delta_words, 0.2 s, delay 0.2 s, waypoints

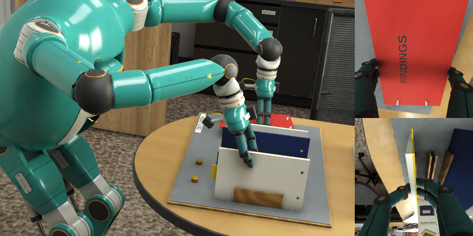R 217 657 1261, 37 93 -7, 19 0 98, 1, tips 0 -9 145, 12 9 146, -12 10 146. L 309 744 1690, 0 100 -2, 6 2 100, 126, tips 0 76 145, 12 -76 145, -12 -76 145. Base. Camera 1521, 3 40 91, 100 -6 0

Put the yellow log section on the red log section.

R up 13 near 1 tipaway 0 close 1t500531480i500474486m500476487 L down 4 close 6t500461507i500531508m500530507 B499500500
